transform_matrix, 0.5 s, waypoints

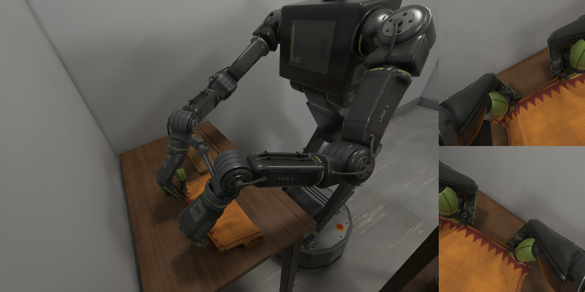R 630 61 77, -11 19 -98, 99 13 -8, 0, tips 14 41 124, 19 52 126, 4 48 126, -13 47 122, -28 49 109. L 622 188 75, -7 -21 -98, -100 -3 8, 0, tips 15 -40 125, 26 -47 125, 5 -48 126, -13 -47 121, -28 -49 109. Base. Camera 652 504 549, -29 -75 -60, -88 45 -14
right matrix: -0.113 0.988 -0.106 0.630 0.972 0.132 0.193 0.061 0.205 -0.081 -0.975 0.077; gripper: 0.000; thumb: 0.014 0.041 0.124; index: 0.019 0.052 0.126; middle: 0.004 0.048 0.126; ring: -0.013 0.047 0.122; little: -0.028 0.049 0.109
left matrix: 0.043 -0.996 -0.071 0.622 -0.977 -0.028 -0.209 0.188 0.207 0.079 -0.975 0.075; gripper: 0.000; thumb: 0.015 -0.040 0.125; index: 0.026 -0.047 0.125; middle: 0.005 -0.048 0.126; ring: -0.013 -0.047 0.121; little: -0.028 -0.049 0.109
base: 0.000 0.000 0.000

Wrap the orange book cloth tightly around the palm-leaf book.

right matrix: -0.107 0.985 -0.133 0.631 0.973 0.132 0.189 0.061 0.204 -0.109 -0.973 0.053; thumb: 0.017 0.062 0.116; index: 0.019 0.038 0.121; middle: 0.004 0.041 0.123; ring: -0.013 0.048 0.122; little: -0.028 0.048 0.109
left matrix: 0.050 -0.993 -0.102 0.623 -0.977 -0.027 -0.213 0.188 0.209 0.111 -0.972 0.052; thumb: 0.018 -0.062 0.116; index: 0.020 -0.037 0.120; middle: 0.005 -0.041 0.123; ring: -0.013 -0.048 0.121; little: -0.028 -0.050 0.109
